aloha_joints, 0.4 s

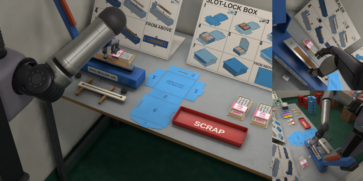R joints 124 26 35 107 -119 -38 97, 543 -81 105, 0 0 -100, 100 1 0, 44, tips 12 11 105, 20 67 105, 6 68 105, -8 34 55. Torso joints 771. Camera -685 -938 1239, 64 39 -67, 49 -87 -3
[2.161, 0.451, 0.604, 1.871, -2.068, -0.667, 1.686, 0.55, 0.012, 0.011, 0.105, 0.020, 0.067, 0.105, 0.006, 0.068, 0.105, -0.008, 0.034, 0.055, 0.771]

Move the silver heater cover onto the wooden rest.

[2.131, 0.446, 0.606, 1.864, -2.108, -0.668, 1.718, 0.55, 0.012, 0.011, 0.105, 0.020, 0.067, 0.105, 0.006, 0.068, 0.105, -0.008, 0.034, 0.055, 0.771]
